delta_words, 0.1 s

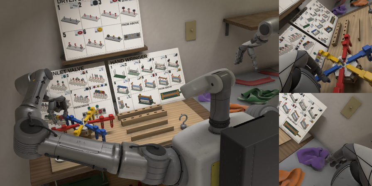R 485 575 1474, 0 100 0, -46 0 89, 104, tips 9 -10 133, 25 112 135, 7 113 135, -11 113 131. L -406 664 1222, 1 100 0, -54 1 -84, 24, tips 14 -23 134, 16 -79 136, 7 -47 80, -11 -43 71. Base. Camera 826, -3 42 91, 100 8 0

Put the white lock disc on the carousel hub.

R right 0 tipaway 0 L right 4 down 13 near 53 ccw 3 open 14t498511500i499490500m499501499r500500499 B500500500
